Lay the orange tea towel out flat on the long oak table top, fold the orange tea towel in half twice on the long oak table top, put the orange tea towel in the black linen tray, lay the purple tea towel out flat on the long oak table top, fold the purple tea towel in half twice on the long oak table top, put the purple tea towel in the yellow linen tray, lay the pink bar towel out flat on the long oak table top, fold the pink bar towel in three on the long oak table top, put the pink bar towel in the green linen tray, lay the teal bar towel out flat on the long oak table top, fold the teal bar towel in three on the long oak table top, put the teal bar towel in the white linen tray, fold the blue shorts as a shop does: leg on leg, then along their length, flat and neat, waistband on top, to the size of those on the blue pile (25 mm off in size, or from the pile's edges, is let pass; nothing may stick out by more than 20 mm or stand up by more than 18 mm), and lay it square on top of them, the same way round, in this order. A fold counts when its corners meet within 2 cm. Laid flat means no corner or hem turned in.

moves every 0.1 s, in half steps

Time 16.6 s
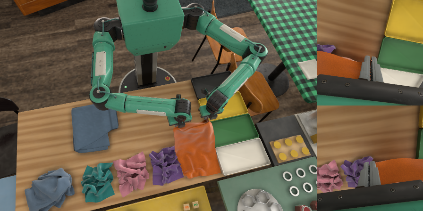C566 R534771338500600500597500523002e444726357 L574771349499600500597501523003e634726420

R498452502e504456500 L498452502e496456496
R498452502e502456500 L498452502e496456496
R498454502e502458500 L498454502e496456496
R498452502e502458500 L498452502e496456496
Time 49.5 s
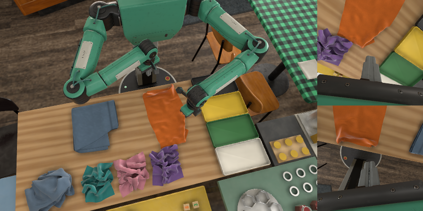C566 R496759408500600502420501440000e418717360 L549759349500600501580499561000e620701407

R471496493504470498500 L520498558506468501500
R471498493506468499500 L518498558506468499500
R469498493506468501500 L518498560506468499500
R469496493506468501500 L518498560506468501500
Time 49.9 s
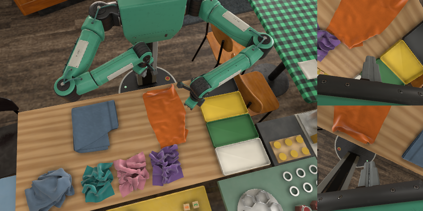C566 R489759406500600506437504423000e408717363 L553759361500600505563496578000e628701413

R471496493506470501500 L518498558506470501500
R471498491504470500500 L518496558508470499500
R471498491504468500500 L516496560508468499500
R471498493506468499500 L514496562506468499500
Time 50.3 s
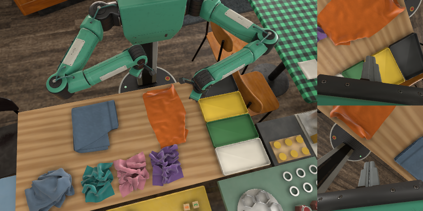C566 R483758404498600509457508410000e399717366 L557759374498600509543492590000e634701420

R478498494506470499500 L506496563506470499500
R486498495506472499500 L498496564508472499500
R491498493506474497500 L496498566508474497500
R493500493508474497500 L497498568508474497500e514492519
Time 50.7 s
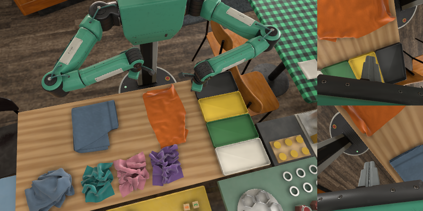C566 R480758402498599514476513404000e393717369 L557758387498599514523487596000e639702425

R490498495508472497500 L496498566508472497500
R490498495506472497500e485498507 L494496564508472497500
R491496493506472497500 L494496564508472497500
R493498493508472497500 L496498566508472497500
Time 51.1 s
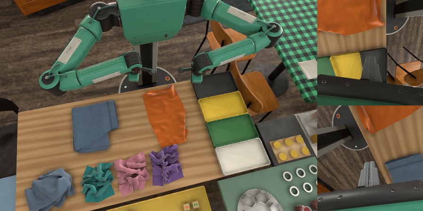C566 R478758400497598519497519402000e390718370 L556758401497598519502481598000e642700429

R492498495508474497500 L498500564508474497500
R490498495506474497500 L496500564508474497500
R490500495506472497500 L494498564508472497500
R490500495506474497500 L494496560508474497500
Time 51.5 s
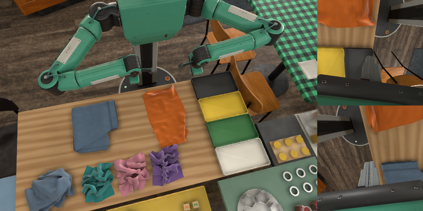C566 R476758399495597524518525405000e389719372 L556758414495597524482476595000e645701434

R494500497504484498500 L496498538506484499500
hold
hold
L500498502
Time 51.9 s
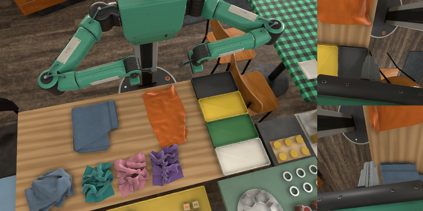C566 R476758398494597525522526406000e388719372 L555758417494596526477474594000e646701435

R500500502500504500540 L498500500498502500540
R506512505496514500540 L492510477494514499540
R512526503490528501540 L487522452490528501540e476506461
R512532501488534503520 L484528442490534503531e472506459
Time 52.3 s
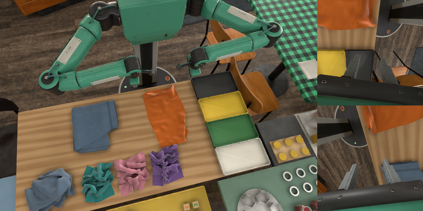C566 R478762399497598521509522403056e388720372 L554761410497598522491478597054e643702431

R512534499488536503500 L484528442488536503500
R514534501488534501500 L488526443486536501500
R514530503488534501500 L488522441486536501500
R512532503488534503500 L488522441488534503500
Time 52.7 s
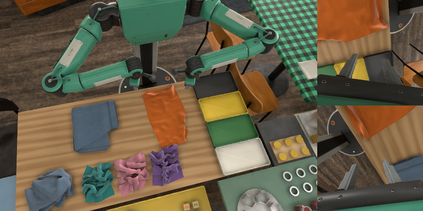C566 R480769398500599513483513402056e390724372 L551767397500599513517487598056e638704424

R512532501488534503500 L486522440488534503500
R514532501488534501500 L486524440486534503500
R512530501488534501500 L486524440486534501500
R512530501488534501500e516516498 L484524440488534501500
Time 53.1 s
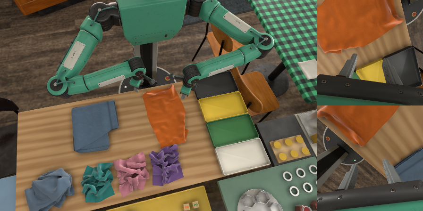C566 R483776398500600505458504409056e393729371 L548772384501600504542496591056e633707418

R512532501490536501500 L482526440488534503500
R512534503494534501500 L474532435492536503500
R514534505498534502500 L467538428496536500500
R514532505498534500500 L463540422498534500500
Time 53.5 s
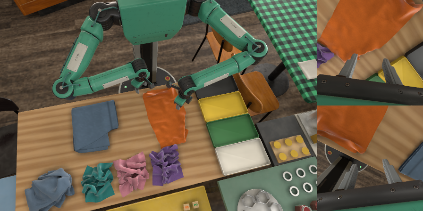C566 R486784398500600501436500423056e397734371 L542780369500600500564500577056e625710411

R514532505498534500500 L463540422500534500500
R515532508500534500500 L463542424500534500500
R515532508500534500500 L463542424498534500500
R515532508500534500500 L463540424498534502500
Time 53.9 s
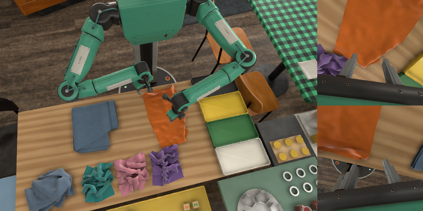C566 R489791399500600501419500442056e400741373 L534789352500600500582500558056e612715402

R515532508500534500500 L461538424498534502500
R516534506500534500500 L461538424498536500500
R516534506498534500500 L463538426498536500500
R516534506498534500500e511526509 L465538426500534500500
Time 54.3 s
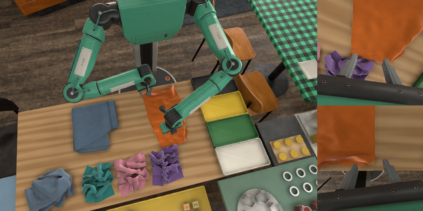C566 R492799400500600500406500465056e403748375 L526798335500600500594500534056e596721395

R514530505500532500500e509522507 L469534429498530500500
R508518505500520500500 L480520456498520500500
L495506485
hold
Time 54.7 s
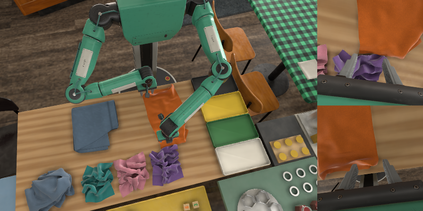C566 R494802400500600500403500476056e405751376 L522802327501600500597499523056e585724392

hold
hold
L500498502
hold
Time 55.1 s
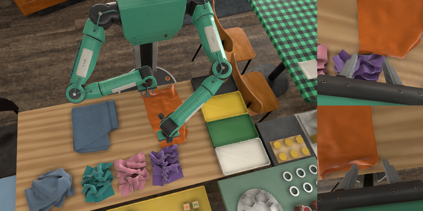C566 R494802400500600500403500476056e405751376 L522802327500600500597500523056e585724392

R502498502 L498498502
hold
hold
hold
R510534505 L504532500
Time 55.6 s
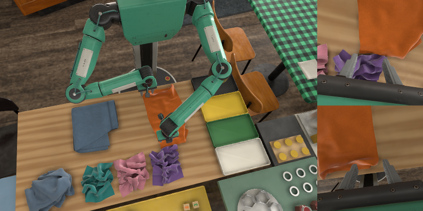C566 R494802400500600500403500476056e405751376 L522802327500600500597500523056e585724392

R515570508 L508566499
R517584510500502498500 L508582497500500502500
R515574510 L509574495
R509546507 L506546499
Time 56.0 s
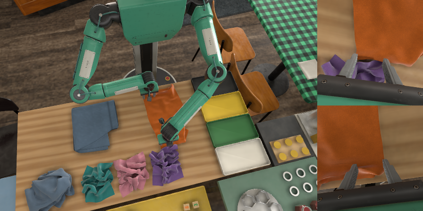C566 R497818402500600501403501477056e407759380 L523818325499600500597500523056e581732393

hold
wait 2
R502498502
hold
hold
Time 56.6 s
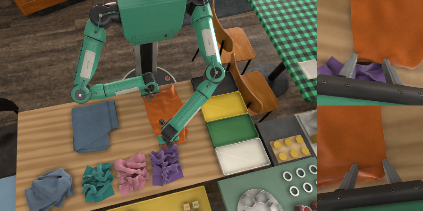C566 R497820402501600500403501477056e407760381 L523820325500600500597500523056e580734393

R504498502
hold
hold
hold
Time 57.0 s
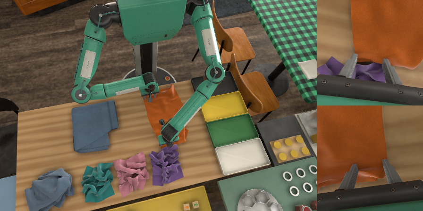C566 R498820402501600500403501477056e408760380 L523820325500600500597501523056e580734393

R500508502 L500510502
R498518502500500502500 L498522502
R496524502 L498528504
R498520500 L500524504
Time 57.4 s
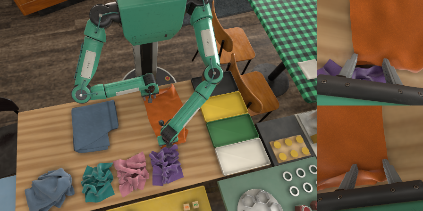C566 R497823402500600501403500477056e408761381 L523824325500600500597500523056e578736394

R500512500 L500514502
L500508502500500500497
L500508502502500500509
hold
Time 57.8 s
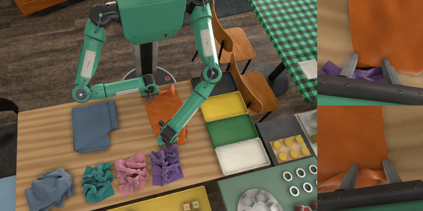C566 R497824402500600501403500477056e407761382 L523824325500600500597500523055e577736394

L502508504
hold
hold
R500504502498500502497 L502508504500500500497
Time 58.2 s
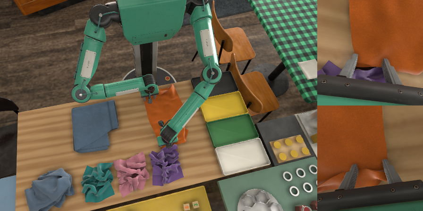C566 R497824402500600501403500477056e407761382 L523824325500600500597500523055e577736394

hold
hold
R498504500500500500497 L502508504500500500497
hold
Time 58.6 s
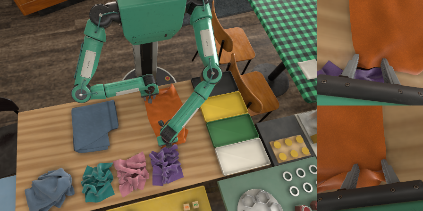C566 R497824402501600500403501477050e407761382 L523824325500600500597500523050e577736394

R498504502500500502497 L502508504500500500497
R500504502
R500504502500500502497 L502508504502500500497
hold
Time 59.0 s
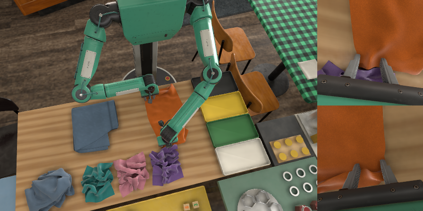C566 R497824402500600500403500477045e408761382 L523824325500600500597500523045e577736394

R498504502500500502497 L502508504500500500497
hold
R498504502500498500497 L502508502500500500497
hold
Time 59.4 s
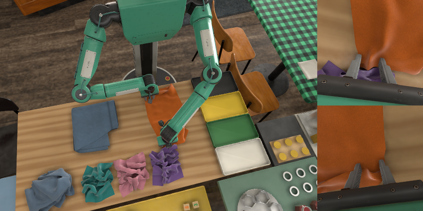C566 R497824402501600500403501476039e407761382 L523824325500600500597500523040e577736394

R500504502500500502497 L502508504500500500497
hold
R500504502500500502497 L502508504500500500497
hold
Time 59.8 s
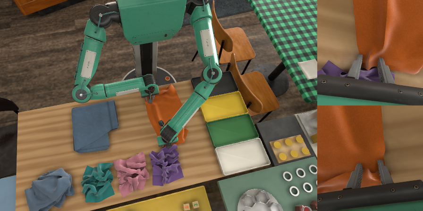C566 R497824402500600501403500477034e408761382 L523824325500600500597500523034e577736394

R498504502498500500497 L502508504502500500497
hold
R498504502500500502497 L500508504500500500497
hold
